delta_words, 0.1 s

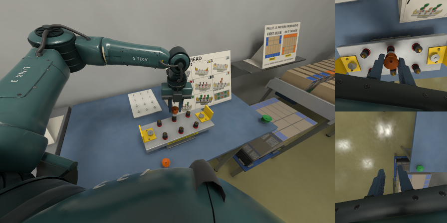R 480 177 165, 0 100 0, -58 0 82, 29. L 32 343 346, 0 100 0, 100 0 4, 31. Base. Head 15 46. Camera 1339, 0 72 69, 100 0 0

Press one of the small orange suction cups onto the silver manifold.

L left 1 down 3 tipaway 0 close 31
